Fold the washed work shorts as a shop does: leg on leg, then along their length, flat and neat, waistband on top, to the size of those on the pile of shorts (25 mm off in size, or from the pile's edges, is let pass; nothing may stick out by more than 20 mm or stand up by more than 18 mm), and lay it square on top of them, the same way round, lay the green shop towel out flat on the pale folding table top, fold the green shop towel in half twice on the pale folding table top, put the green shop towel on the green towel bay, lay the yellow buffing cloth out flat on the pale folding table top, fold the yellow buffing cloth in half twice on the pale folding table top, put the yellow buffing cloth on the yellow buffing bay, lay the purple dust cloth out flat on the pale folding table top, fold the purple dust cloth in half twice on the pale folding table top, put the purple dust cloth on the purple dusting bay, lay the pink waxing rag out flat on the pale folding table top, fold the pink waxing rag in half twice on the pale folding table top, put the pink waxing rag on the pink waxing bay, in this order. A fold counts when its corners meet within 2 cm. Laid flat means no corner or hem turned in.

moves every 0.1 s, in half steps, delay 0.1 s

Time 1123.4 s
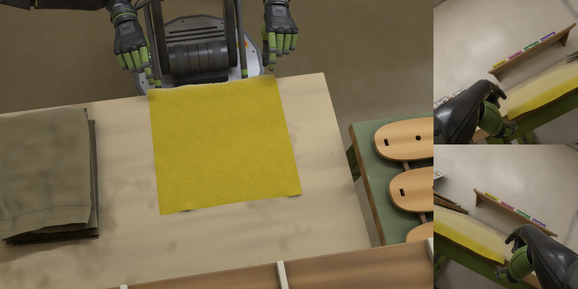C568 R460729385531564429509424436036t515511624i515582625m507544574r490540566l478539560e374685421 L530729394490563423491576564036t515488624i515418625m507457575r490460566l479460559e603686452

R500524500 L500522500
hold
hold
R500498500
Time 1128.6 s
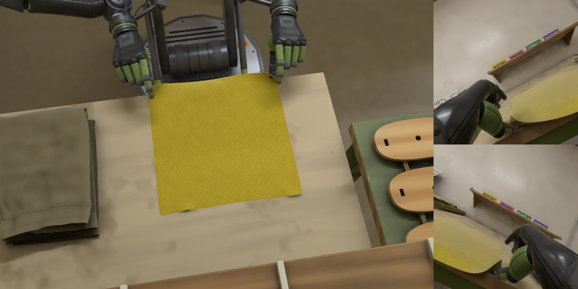C568 R461722373531566431509426433031t515514624i515578625m507544574r490540566l478539560e374679417 L533722382490566425491574566031t515486624i515422625m507457575r490460566l479460559e605679449

R498502495524500503500i501498500l500500499 L500500496524500503500t500497500i500503500m500500499r500500499
R498502495526502504500t501506500i501493500m500500498r500501498l500500498 L502500494526500504500t500499500i500501500
R500502496524500503500t500501500i500498500m499500500r500501500l501500500 L501502496526500504500i500499500
R503500499521500502500i499502500m500500501 L501500498521500502500i500499500
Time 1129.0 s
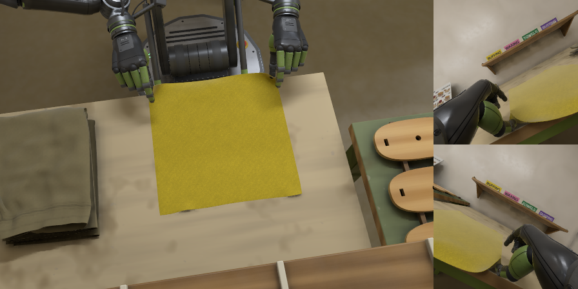C568 R461723372529577443510438422025t515518624i515573625m507544573r490540565l478539559e372676417 L533723382488577437489562578028t515483624i515424625m507457574r490460566l479460559e606676449

R501498498514500502500t500498500i500504500r500500501l500500501 L501498498514500502500
hold
R499498502502500501500i500501500
hold
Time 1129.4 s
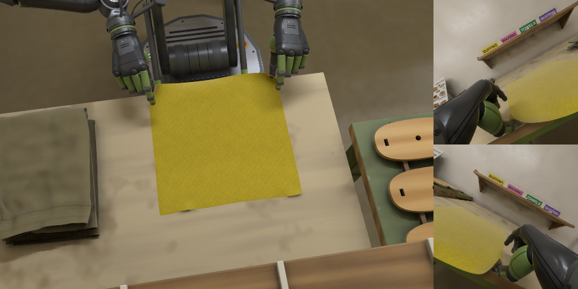C568 R461723372528582450511445417028t515517624i515577625m507544574r490540566l478539560e372673416 L533724381487582444489555583029t515484624i515423625m507457574r490460566l479460559e607674448

hold
R499502508t500505500i500496500e501498496 L499500508t500495500i500505500
R498504514 L498504514
R500506515t500505500i500495500 L498506516t500495500i500505500e498500499
R498508514t500504500i500496500 L497506514t500496500i500505500
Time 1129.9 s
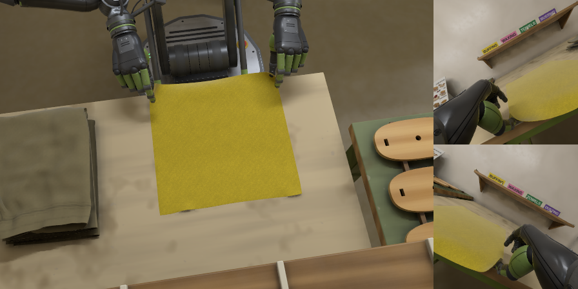C568 R461724374528582450511445417022t515521624i515573625m507544574r490540566l478539560e372674416 L533725384487582444489555583022t515479624i515428625m507457574r490460566l479460559e607674448

R498508514t500504500i500496500 L497506514t500496500i500505500
R497506514t500504500i500496500 L496506516t500496500i500505500
R498502510t500504500i500496500 L497504512t500495500i500505500
Rt500504500i500496500 Lt500495500i500505500
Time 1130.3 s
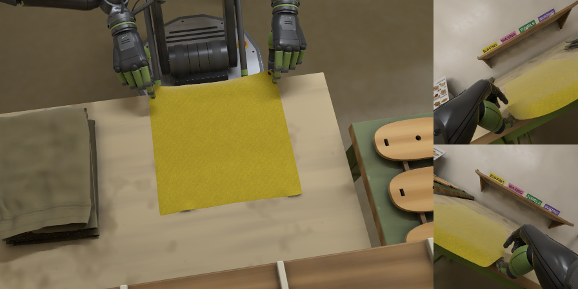C568 R460726377528582450511445417016t515525624i515569625m507544574r490540566l478539560e372675416 L532726386487582444489555583015t515475625i515433625m507457574r490460566l479460559e607675449

Rt500504500i500496500 Lt500495500i500505500
Rt500504500i500496500 Lt500495500i501505500
Rt500504500i500496500 Lt500495500i501505500
Rt500504500i500495500 Lt500495500i501505500
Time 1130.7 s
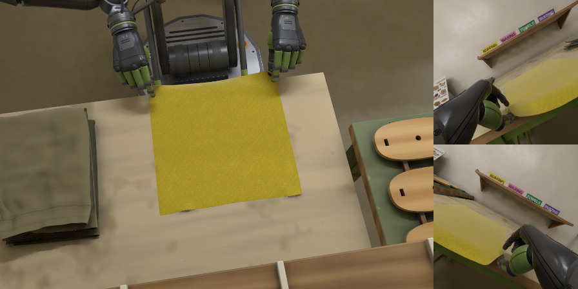C568 R460726377528582450511445417009t515530624i515564625m507544574r490540566l478539560e372675417 L532726386487582444489555583006t515469625i516439626m507457574r490460566l479460559e607675449

Rt500504500i501495500 Lt499495500i500505500
Rt500504500i501495500 Lt499495500i500505500
Rt500504500i501495500 Lt500495500i500505500
Rt499504500i500495500 Lt500495500i501505500
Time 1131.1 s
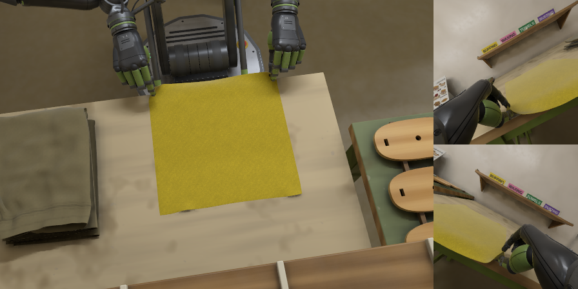C568 R460726377528582450511445417001t515535624i516558625m507544574r490540566l478539560e372675417 L532726386487582444489555583000t515463625i516445626m507457574r490460566l479460559e607675449

Rt499504500i500495500 Lt500494500i501506499
Rt500505500i501495500 Lt500493499i501507498
Rt500505500i501495499 Lt500493499i500503499
Rt500506500i501494499 Lt501494498i501507498
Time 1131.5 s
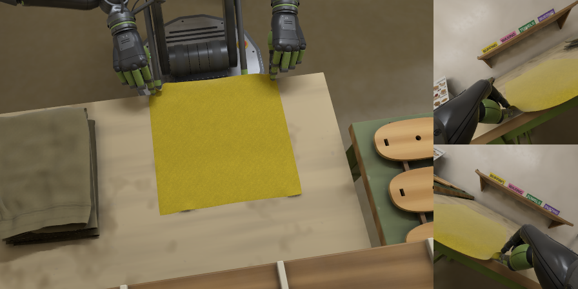C568 R460726377528582450511445417000t515539625i517553626m507544574r490540566l478539560e372675417 L532726386487582444489555583000t515460626i516447626m507457574r490460566l479460559e607675449

Rt500507499 Lt501489496i502511496m500500498r500500498l500500498
Rt500508499 Lt502485494i503515494m500500497r500500497
Rt500506498 Lm500500497r500500497l500500497
Rt501511496i501491497m500500498r500500498l501500498 Li502514495m500500497r500500497
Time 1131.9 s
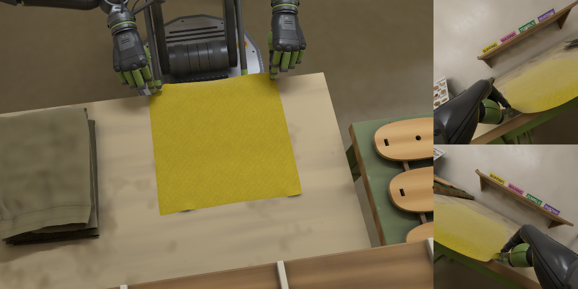C568 R460726377528582450511445417000t515540626i517552626m507544574r490540566l478539560e372675417 L532726386487582444489555583000t515460625i518448626m507457571r490460563l479460557e607675449

Rt501515494i502486495m500500497r500500497 Lm500500497r500500497l501499498
Rt502516494m500500497r500500497l501501497 Lm500500497r500500497l501499498
Rm500500497r500500497 Lm500500497r500500497l500499498
Rm500500497r500500497l501500497 Lm500500497l500500498
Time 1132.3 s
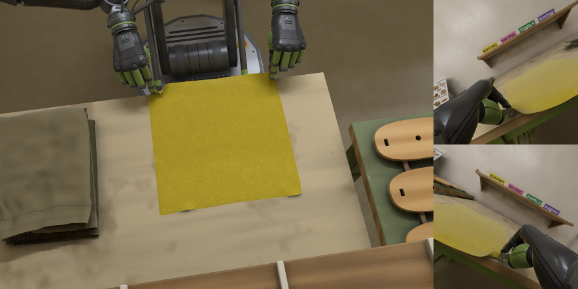C568 R460726377528582450511445417000t514540625i517551625m507544571r490540563l479540557e372675417 L532726386487582444489555583000t515461625i518449625m507456567r490460559l479459554e607675449

Rm500500497r500500497l500500498 Lm500500497r500499497l500500498
Rm500500497r500500497l500500498 Lm500500497l500500498
Rm500500497r500501497l500500498 Lm500499498l500499498
Rm500500497l500501498 Lr499499499
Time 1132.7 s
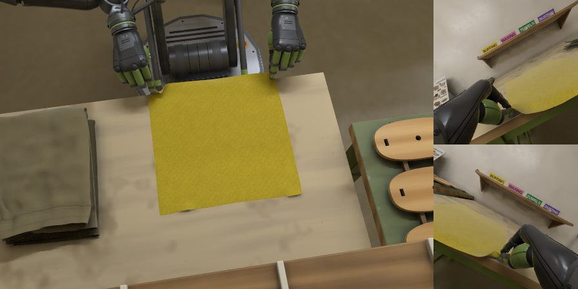C568 R460726377528582450511445417000t514540625i517551625m507544567r490540560l479540554e372675417 L532726386487582444489555583000t515461625i518449625m507456564r490459557l479459552e607675449

Rm500500497r500501498l500501498 Lm500499499r499498499l500499499
Rm500500497r500501498
R499496504m500501498l500501499 L499496504
R498492506r500501499l500501499 L500492506
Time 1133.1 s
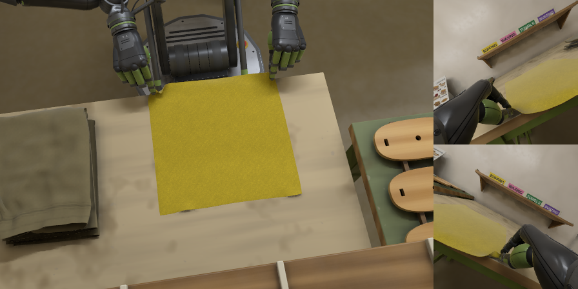C568 R460726377528582450511445417000t514540625i517551625m507544564r490542557l478541552e372675417 L532726386487582444489555583000t515461625i518449625m507455563r490457556l478458551e607675449

R496486509 L500486511
R497482514r499501499 L500480515
R498478516 L498476516
R498478516 L495476517
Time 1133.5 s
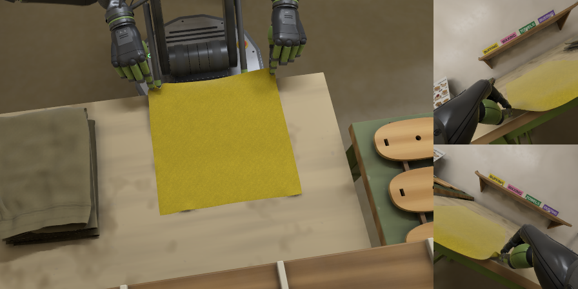C568 R460723379528582450511445417000t514540625i517551625m507545563r490543556l478542551e371674418 L532723388487582444489555583000t515461625i518449625m507455563r490457556l478458551e607674450

R497482514 L496480516
R497486512 L499486513
R499492508 L500492506
hold
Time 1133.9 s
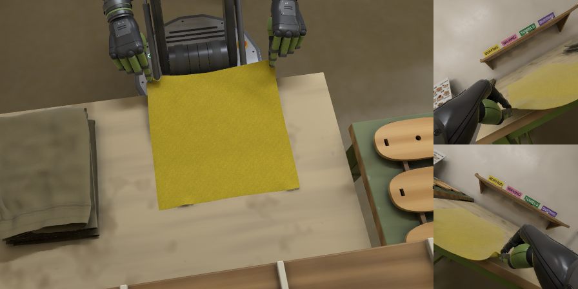C568 R459720381528582450511445417000t514540625i517551625m507545563r489543556l478542551e370673419 L532720391487582444489555583000t515461625i518449625m507455563r490457556l478458551e608674451

R499498502
L499498502
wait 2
R497498501
R496498500
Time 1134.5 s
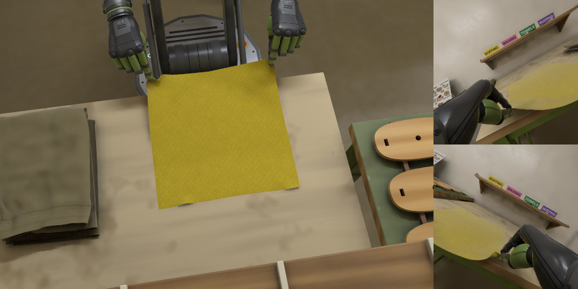C568 R459720382528582450511445417000t514540625i517551625m507545563r489543556l478542551e369673419 L532719391487582444489555583000t515461625i518449625m507455563r490457556l478458551e608674451

R493500501
R489500500
R489500500
R489498500
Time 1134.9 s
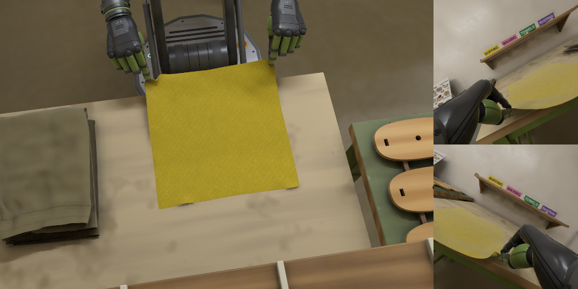C568 R458720382528582450511445417000t514540625i517551625m507545563r489543556l478542551e368672420 L532719391487582444489555583000t515461625i518449625m507455563r490457556l478458551e608674451

R493498501
R495496502
hold
R497498501
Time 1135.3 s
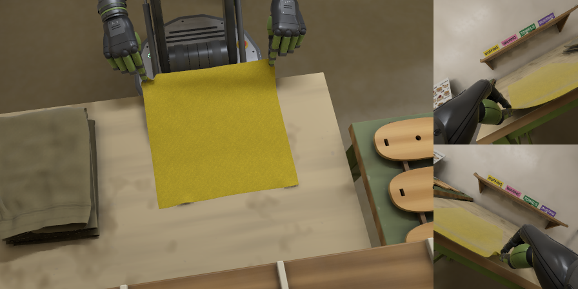C568 R456720382528582450511445417000t514540625i517551625m507545563r489543556l478542551e367671422 L532719391487582444489555583000t515461625i518449625m507455563r490457556l478458551e608674451

hold
hold
hold
Rt504514496i502488495
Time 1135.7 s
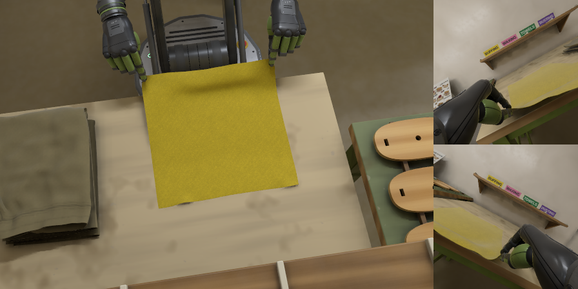C568 R456720382528582450511445417000t512542624i517549625m507545563r489543556l478542551e366671422 L532719391487582444489555583000t515461625i518449625m507455563r490457556l478458551e608674451

hold
hold
Rt504508498i501495498
Rt504507497m500500502r500500501l501500501
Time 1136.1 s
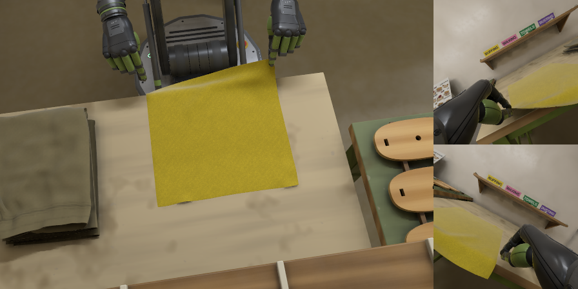C568 R456720382528582450511445417000t511544624i517548625m507545563r489543556l478542551e366671422 L532719391487582444489555583000t515461625i518449625m507455563r490457556l478458551e608674451

Rm500499503r500499502l501499502
Rt504508497i501493497r500499502
Rt504511496i501490496m500500501r500500501
Ri502489496m500501498r500501499l500501499
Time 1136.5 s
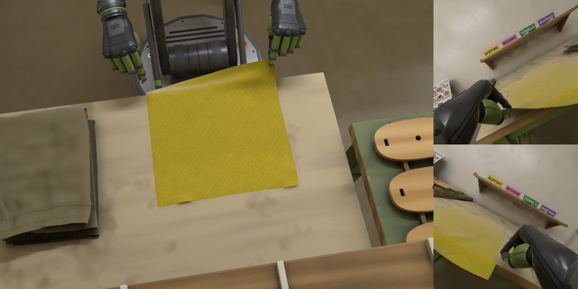C568 R456720382528582450511445417000t512544624i517549625m507544566r490542558l479541553e366671422 L532719391487582444489555583000t515461625i518449625m507455563r490457556l478458551e608674451

hold
R501500503496500500500t504507498i501494498m500500499
R501500507492500499500t503488502i498513503m500499504r500498503l500500501
R500502511486500498500t504472502i497532502m500500506r500499504l501498505
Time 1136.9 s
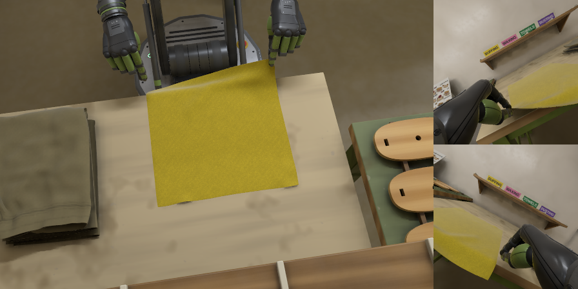C568 R456720382528581448511444418000t511543624i518548625m507545564r490542557l478542552e367671422 L532719391487582444489555583000t515461625i518449625m507455563r490457556l478458551e608674451

R502502512479500498500t504467501i498539500m500500506r500498508l501498507e507520499
R504508512477500497500t501471499m500500506
R507514509477500497500i500514498l500499503
R510530508477500497500m500499503
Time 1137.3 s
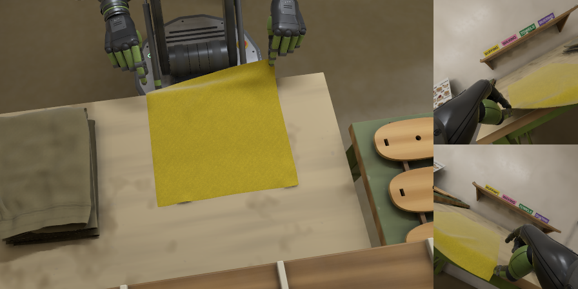C568 R456721384529572437510432427042t515509625i515587626m507544572r490540565l479540559e368676422 L532719391487582444489555583000t515461625i518449625m507455563r490457556l478458551e608674451

R513552505482498497500r500500501
R511558504486498497500i500501500e531542493
R507544503488500497500
R506526491492500499500
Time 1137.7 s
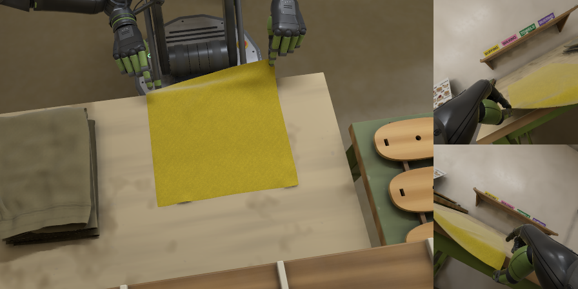C568 R459731384531562428509423437047t515504625i515589625m507543574r490540566l479539559e374685421 L532719391487582444489555583000t515461625i518449625m507455563r490457556l478458551e608674451

R506512474496500500500
R508504460
R507502455
R507502466
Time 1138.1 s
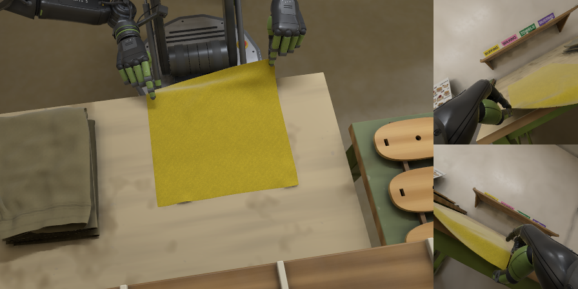C568 R460734378531560426509421439047t515504625i515590625m507543574r490540566l479539559e377688420 L532719391487582444489555583000t515461625i518449625m507455563r490457556l478458551e608674451

R505496483
R500488494e501490492
R497478501
R497472503
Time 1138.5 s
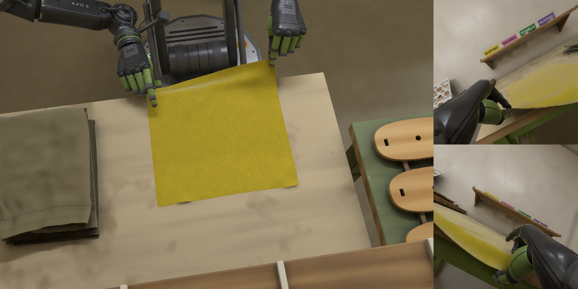C568 R461733374531560427509421439047t515504625i515590625m507543574r490540566l479539559e378686418 L532719391487582444489555583000t515461625i518449625m507455563r490457556l478458551e608674451

R499472502
R499474502
R501478503
R501480503
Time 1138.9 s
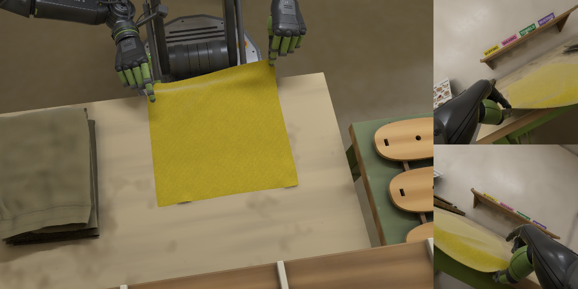C568 R461727374531560427509421439047t515504625i515590625m507543574r490540566l479539559e376683418 L532720391487582444489555583000t515461625i518449625m507455563r490457556l478458551e608674451

R499480504
R498484506
R498488506
R499492504
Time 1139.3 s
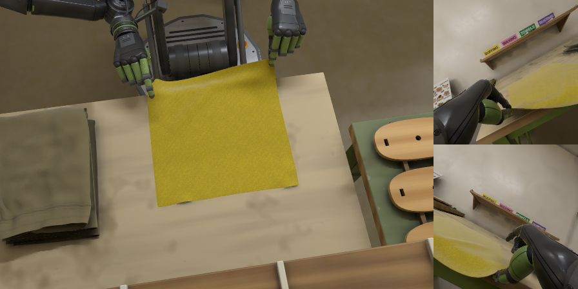C568 R461724375531560427509421439047t515504625i515590625m507543574r490540566l479539559e375682418 L532719391487582444489555583000t515461625i518449625m507455563r490457556l478458551e608674451

R499494502
hold
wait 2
R499500502t500504500i500495500
R500502504
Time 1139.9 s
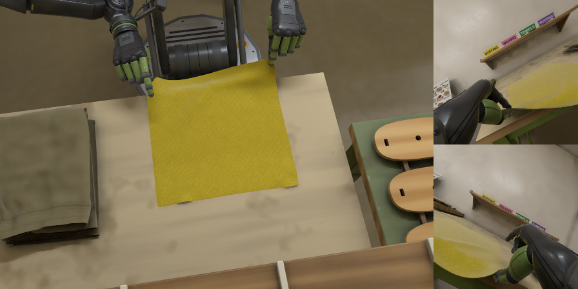C568 R461723375531560426509421439047t515504625i515589625m507543574r490540566l479539559e374682419 L532719391487582444489555583000t515461625i518449625m507455563r490457556l478458551e608674451

R500502506t500504500i500495500
R500502506t500504500i500495500
R498502506i500495500
Rt500503500i500495500
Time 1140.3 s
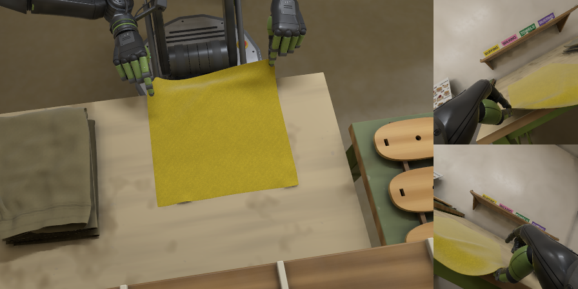C568 R461724376531560426509421439040t515508625i515583625m507543574r490540566l479539559e374683419 L532719391487582444489555583000t515461625i518449625m507455563r490457556l478458551e608674451

R498500506t500503500i500495500
R500502506t500504500i500495500
R500504506t500504500i500495500
R500504506t500504500i500495500
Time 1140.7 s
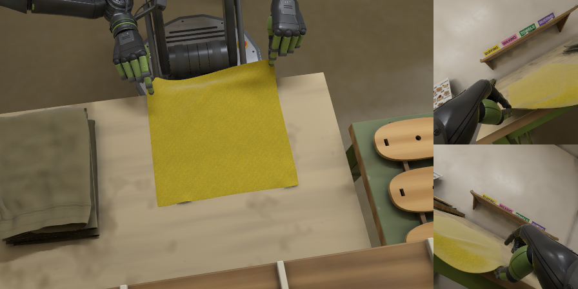C568 R460724377531560426509421439032t515512625i515577625m507543574r490540566l479539559e374683419 L532719391487582444489555583000t515461625i518449625m507455563r490457556l478458551e608674451

R500502506t500504500i500495500
R500502506t500504500i500495500e504500495
R500502506t500505500i500495500
R499502504t500505500i500495500
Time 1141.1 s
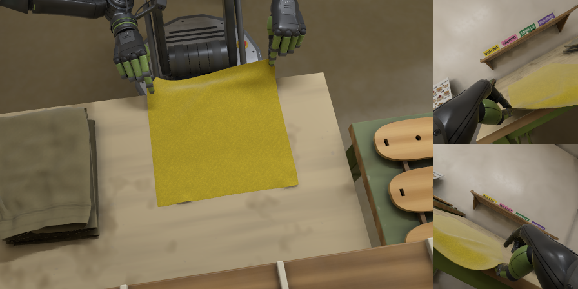C568 R460725378531560427509421439025t515517625i515571625m507543574r490540566l479539559e375683419 L532719391487582444489555583000t515461625i518449625m507455563r490457556l478458551e608674451

R498502506t500505500i500495500
R500502506t500505500i500495500
R500502506t500505500i500495500
R500504504t500505500i501494500
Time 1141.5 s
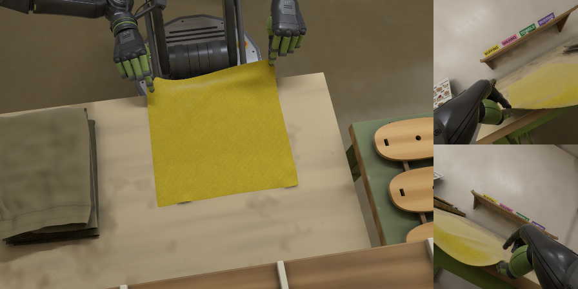C568 R460726379531560426509421439016t515523625i515565626m507543574r490540566l479539559e375684419 L532719391487582444489555583000t515461625i518449625m507455563r490457556l478458551e608674451

R500504504t500505500i501494500
Rt500505500i501494500
R499500502t499505500i500494500
Rt499505500i500494500
